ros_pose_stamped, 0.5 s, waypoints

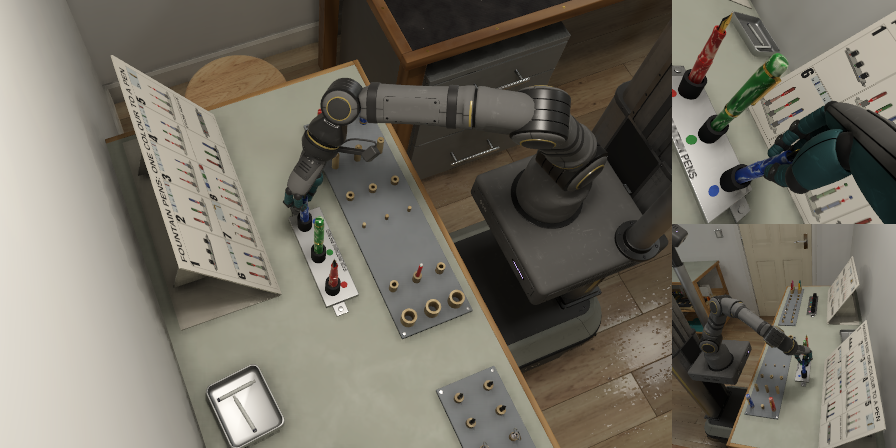R 561 -94 964, -1 0 -100, 91 41 -1, 4, tips 12 30 104, 19 48 105, 3 46 105. Base. Camera 776 476 2148, -19 -39 -90, -92 38 3
pose: {position: {x: 0.5612, y: -0.0936, z: 0.9635}, orientation: {x: -0.544, y: -0.839, z: 0.004, w: 0.005}}
gripper: {position: 0.0040}
thumb: {thumb_x: 0.0117, thumb_y: 0.0301, thumb_z: 0.1042}
index: {index_x: 0.0187, index_y: 0.0477, index_z: 0.1050}
middle: {middle_x: 0.0031, middle_y: 0.0457, middle_z: 0.1049}
base: {forward: 0.0000, left: 0.0000, turn_left: 0.000}

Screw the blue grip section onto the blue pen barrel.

pose: {position: {x: 0.5613, y: -0.0932, z: 0.9640}, orientation: {x: -0.844, y: -0.536, z: 0.005, w: 0.004}}
gripper: {position: 0.0000}
thumb: {thumb_x: 0.0157, thumb_y: 0.0439, thumb_z: 0.0992}
index: {index_x: 0.0177, index_y: 0.0400, index_z: 0.1022}
middle: {middle_x: 0.0035, middle_y: 0.0424, middle_z: 0.1032}
